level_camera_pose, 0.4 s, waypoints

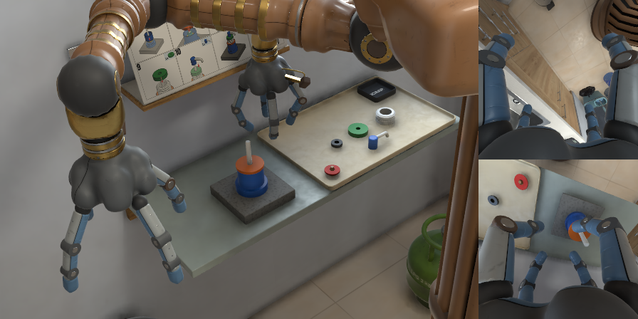R 1 905 1350, 1 100 0, -99 1 -13, 79, tips 0 -49 178, 49 0 179, 0 49 179, -50 0 179. L -234 707 746, 0 100 0, 68 0 73, 195, tips 0 110 179, 110 0 179, 0 -110 179, -110 0 179. Camera 1107, -5 60 80, 100 8 0
R500726588501600500401501487079t500500500i500500500m500500500r500500500 L442677437500600500568500573195t500500500i500500500m500500500r500500500

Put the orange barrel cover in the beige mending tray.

R486727577500600500401500517087t500496500i504500500m500504500r497500500
